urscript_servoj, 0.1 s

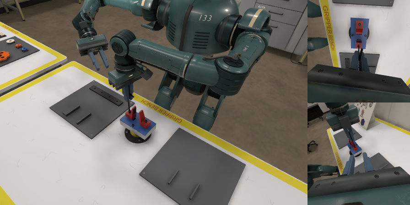R joints 75 88 -78 126 -50 39 -50, 398 -204 1021, 34 80 -50, 92 -39 0, 25. L joints 93 7 -86 87 -87 95 -21, 430 -44 971, -1 0 -100, 98 -18 -1, 4. Torso joints 364. Base. Camera 825 345 1459, -60 -42 -68, -59 80 3
servoj([1.3079, 1.5400, -1.3566, 2.2012, -0.8751, 0.6890, -0.8770]) # right
rq_move(196) # right
servoj([1.6156, 0.1197, -1.4977, 1.5121, -1.5258, 1.6548, -0.3601]) # left
rq_move(245) # left
set_torso([0.364])
set_base([0.000, 0.000, 0.0000])

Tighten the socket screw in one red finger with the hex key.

servoj([1.3080, 1.5397, -1.3567, 2.2015, -0.8760, 0.6888, -0.8760]) # right
servoj([1.6206, 0.1250, -1.5036, 1.5221, -1.5253, 1.6466, 0.1188]) # left
rq_move(254) # left
